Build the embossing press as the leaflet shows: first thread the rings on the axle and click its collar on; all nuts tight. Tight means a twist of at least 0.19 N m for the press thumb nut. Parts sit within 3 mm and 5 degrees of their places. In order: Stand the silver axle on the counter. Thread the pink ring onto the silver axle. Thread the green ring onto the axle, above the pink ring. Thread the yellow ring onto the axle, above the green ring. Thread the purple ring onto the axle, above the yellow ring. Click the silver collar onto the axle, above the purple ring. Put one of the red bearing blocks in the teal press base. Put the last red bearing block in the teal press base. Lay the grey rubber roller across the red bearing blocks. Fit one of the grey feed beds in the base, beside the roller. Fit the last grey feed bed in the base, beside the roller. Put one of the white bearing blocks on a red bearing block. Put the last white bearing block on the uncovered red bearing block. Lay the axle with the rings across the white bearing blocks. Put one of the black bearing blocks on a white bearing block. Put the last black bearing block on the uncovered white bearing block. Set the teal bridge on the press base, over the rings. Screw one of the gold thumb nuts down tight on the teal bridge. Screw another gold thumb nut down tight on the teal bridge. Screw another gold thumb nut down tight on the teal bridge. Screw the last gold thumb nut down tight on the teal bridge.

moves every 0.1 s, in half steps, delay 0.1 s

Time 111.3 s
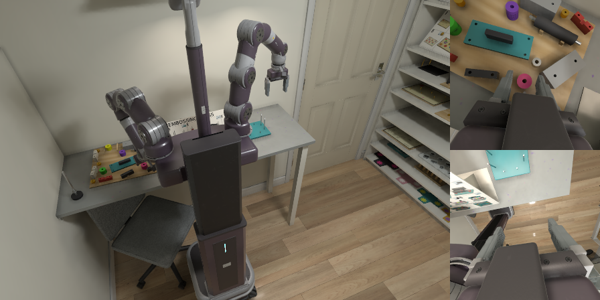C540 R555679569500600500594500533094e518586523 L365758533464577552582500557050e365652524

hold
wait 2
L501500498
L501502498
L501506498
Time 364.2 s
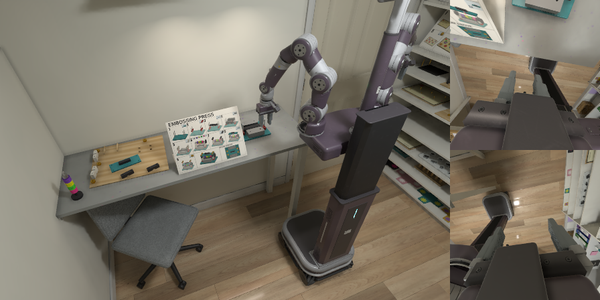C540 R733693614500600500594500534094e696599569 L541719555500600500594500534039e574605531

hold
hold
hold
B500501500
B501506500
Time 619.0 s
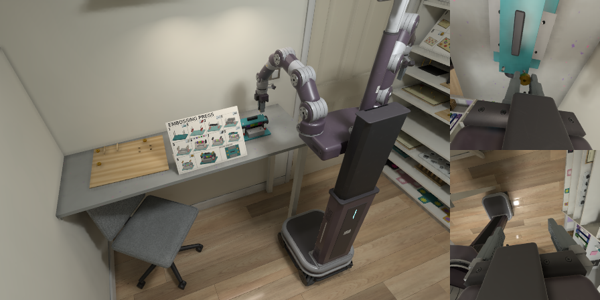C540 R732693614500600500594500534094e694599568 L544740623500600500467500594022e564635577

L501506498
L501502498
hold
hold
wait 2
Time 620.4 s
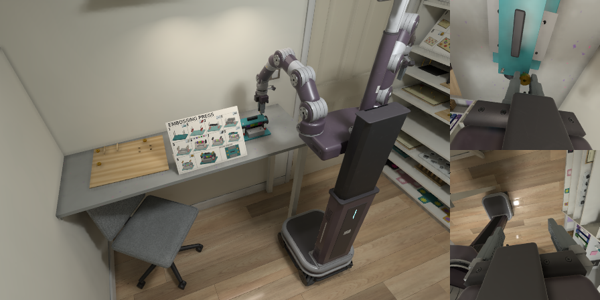C540 R732693614500600500594500534094e694599568 L544742623500600500467500594022e564636578

L503502497
hold
L499502497
hold
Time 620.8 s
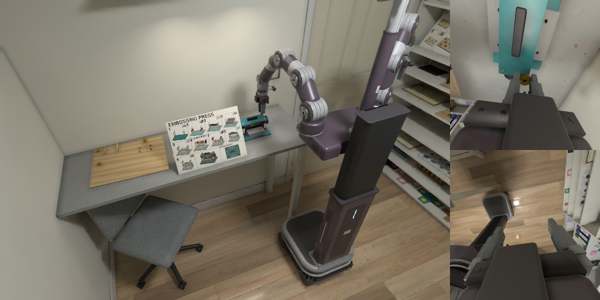C540 R732693614500600500594500534094e694599568 L544742623500600500467500594022e564636578

L499500497
L499502497
hold
L501502498
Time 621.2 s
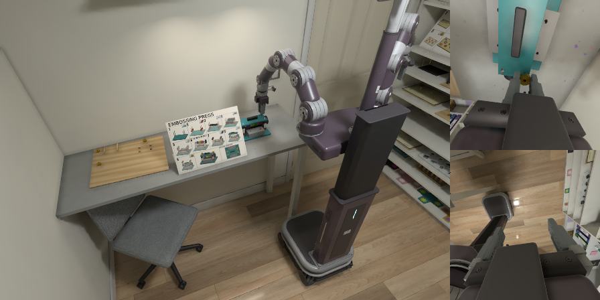C540 R732693614500600500594500534094e694599568 L544743623500600500467500594022e564636578

hold
L499502497
hold
L499502496
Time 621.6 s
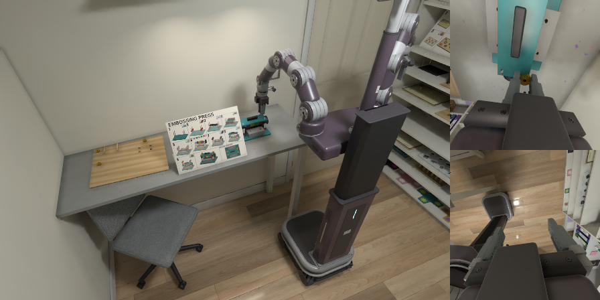C540 R732693614500600500594500534094e694599568 L544744623500600500467500594022e564637579

hold
L501502498
L501502498
L499502497
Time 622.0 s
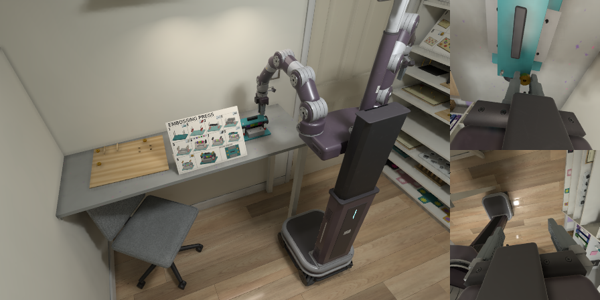C540 R732693614500600500594500534094e694599568 L544745623500600500467500594022e564637579

L499502497
hold
hold
hold
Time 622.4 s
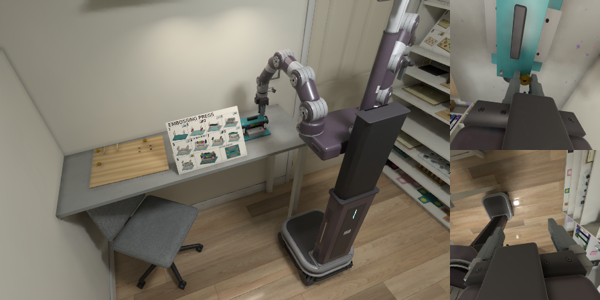C540 R732693614500600500594500534094e694599568 L544745623500600500467500594022e564638579

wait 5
L501498498500500500506
hold
hold
hold
L499498497
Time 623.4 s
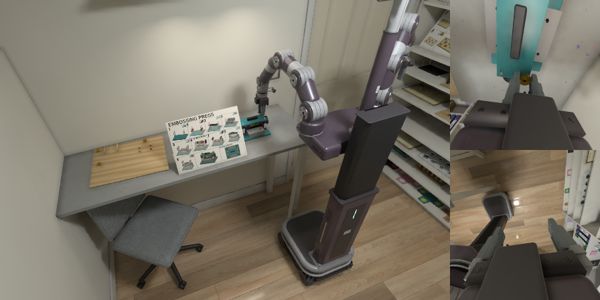C540 R732693614500600500594500534094e694599568 L544745623500600500467500594023e564638579

hold
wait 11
L499498497500508500500
L499498497500520500500
L499498497500528500500
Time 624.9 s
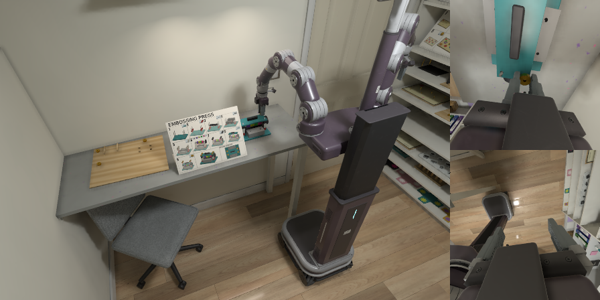C540 R732693614500600500594500534094e694599568 L544745623500600500474500596023e564638579

L499498497500530500500
L499498497500530500500
L499498497500530500500
L499498497500530500500
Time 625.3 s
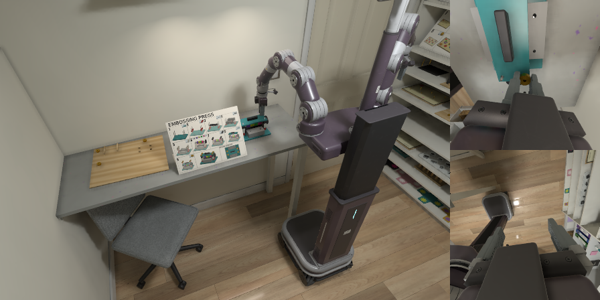C540 R732693614500600500594500534094e694599568 L544745623500600500497500600023e564638579

L499498497500530500500
L499498497500530500500
L499498497500530500500
L499498497500530500500
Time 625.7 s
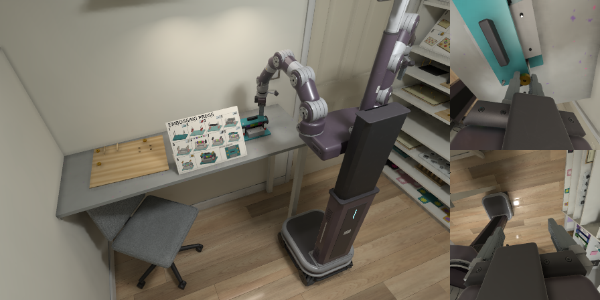C540 R732693614500600500594500534094e694599568 L544745623500600500520500598023e564638579

L499498497500530500500
L499498497502530501500
L499498497502530501500
L499498497500530500500
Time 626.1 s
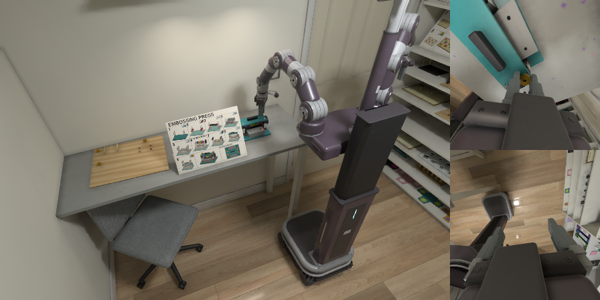C540 R732693614500600500594500534094e694599568 L544745623500600500542500591023e564638579

L499498497500530500500
L499498497500530500500
L499498497500530500500
L499498497500522500500
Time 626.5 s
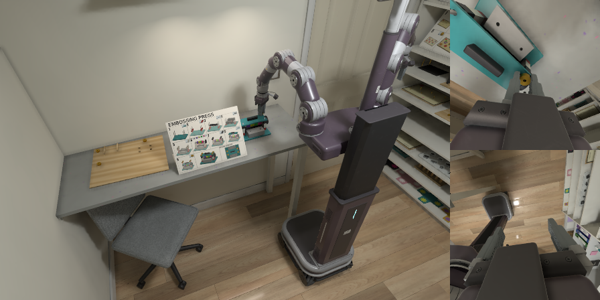C540 R732693614500600500594500534094e694599568 L544745623500600500562500578023e564638579

L499498497500510500500
hold
hold
L499498497500516500500
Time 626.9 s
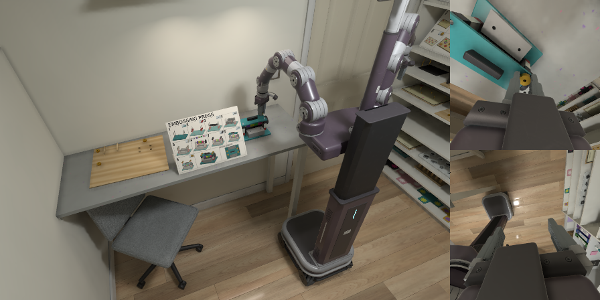C540 R732693614500600500594500534094e694599568 L544745623500600500565500576023e564638579

L499498497500546500500
L499498497500566500500
L499498497500572500500
L499498497500574500500
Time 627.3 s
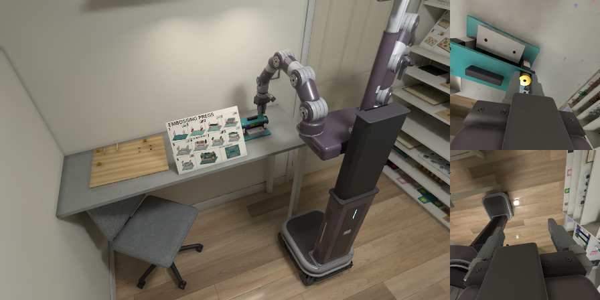C540 R732693614500600500594500534094e694599568 L544745623500600500591500540023e564638579

L499498497500574500500
L499498497500574500500
L499498497500574500500
L499498497500572500500
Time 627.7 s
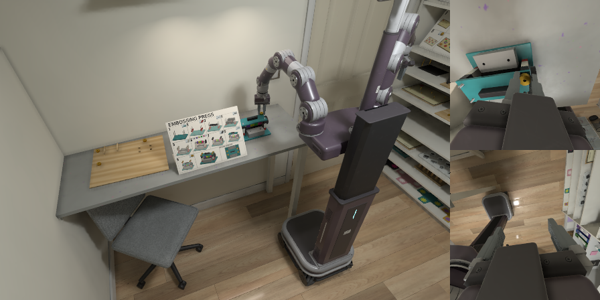C540 R732693614500600500594500534094e694599568 L544745623500600500599500484023e564638579

L499498497500572500500
L499498497500574500500
L499498497500574500500
L499498497500574500500
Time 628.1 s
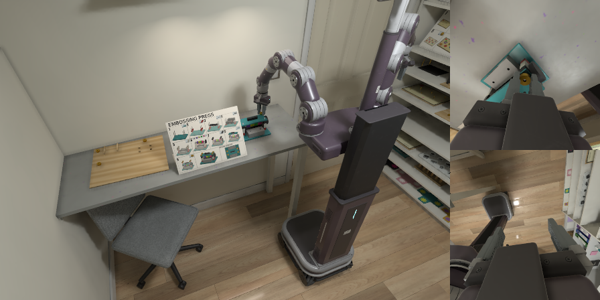C540 R732693614500600500594500534094e694599568 L544745623500600500575500434023e564638579

L499498497500572500500
L499498497500574500500
L499498497500574500500
L499498497500572500500
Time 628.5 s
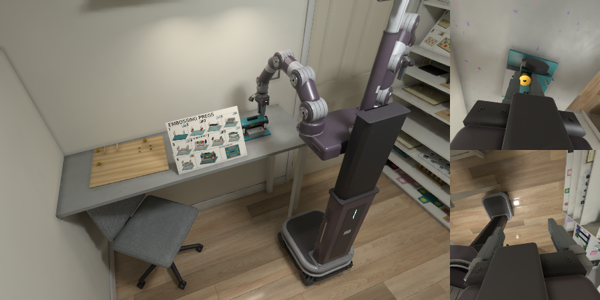C540 R732693614500600500594500534094e694599568 L544745623500600500528500404023e564638579

L499498497500572500500
L499498497500574500500
L499498497500574500500
L499498497500574500500
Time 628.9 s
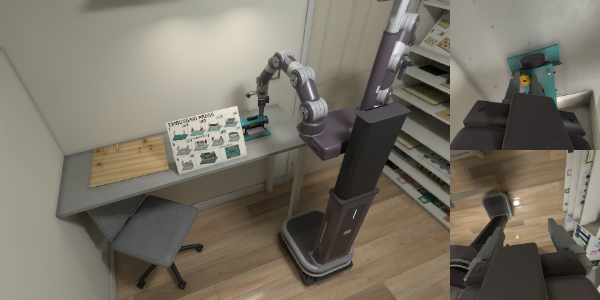C540 R732693614500600500594500534094e694599568 L544745623500600500473500404023e564638579

L499498497500556500500
L499498497500526500500
hold
hold
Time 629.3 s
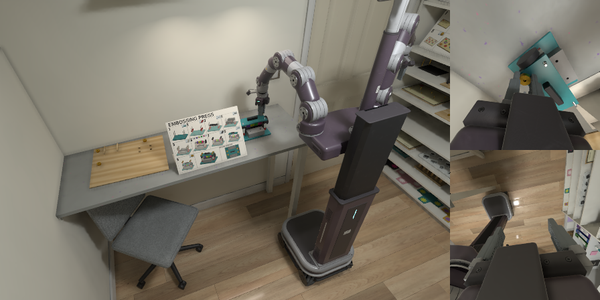C540 R732693614500600500594500534094e694599568 L544745623500600500449500414023e564638579

L499498497500500500515
L499498497500500500513
hold
hold
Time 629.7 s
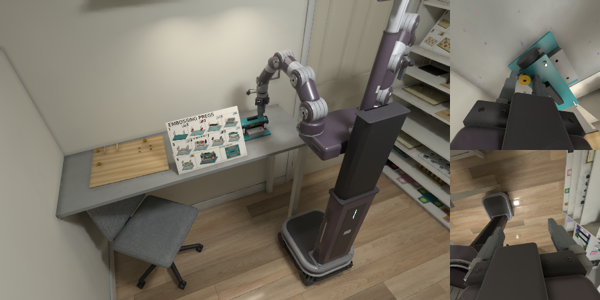C540 R732693614500600500594500534094e694599568 L544745623500600500449500414036e564638579

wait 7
L501498498500486500500
L501498498500462500500
L501500498500444500500
L501500496500440500500
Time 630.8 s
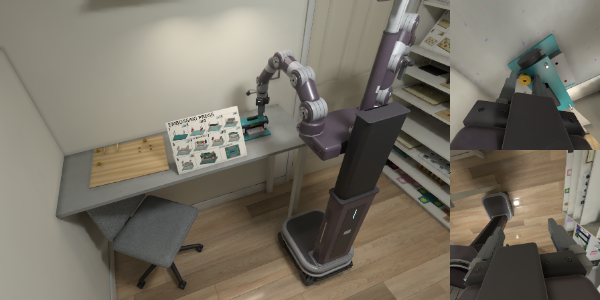C540 R732693614500600500594500534094e694599568 L544745623500600500466500406036e564638579

L499498496500440500500
L499498497500440500500
L501498498500440500500
L501498498500440500500
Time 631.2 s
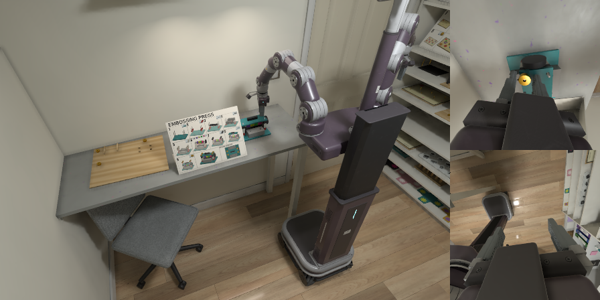C540 R732693614500600500594500534094e694599568 L544745623500600500512500401036e564638579

L499498497500440500500
L499500497500440500500
L501498498500440500500
L501498498500440500500
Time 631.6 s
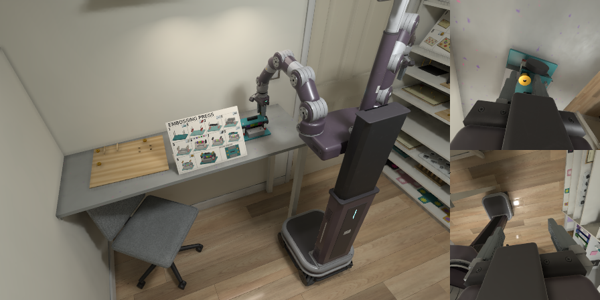C540 R732693614500600500594500534094e694599568 L544746623500600500556500417036e564638579

L501498498500440500500
L499500496500440500500
L499498496500440500500
L499498497500440500500
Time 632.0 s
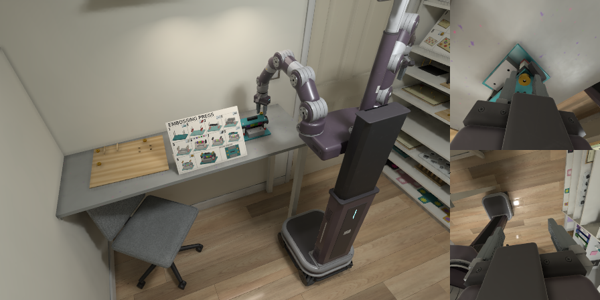C540 R732693614500600500594500534094e694599568 L544746623500600500587500451036e564638579

L501498498500440500500
L501498498500440500500
L499498497500440500500
L498500499502440501500
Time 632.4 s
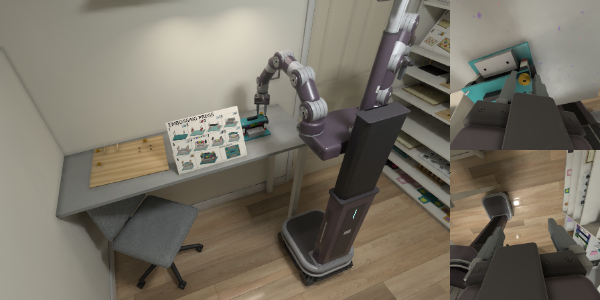C540 R732693614500600500594500534094e694599568 L544745623500600500600500495036e564638579

L499500497502440501500
L501498498500440500500
L501498498500440500500
L499498497501440498500
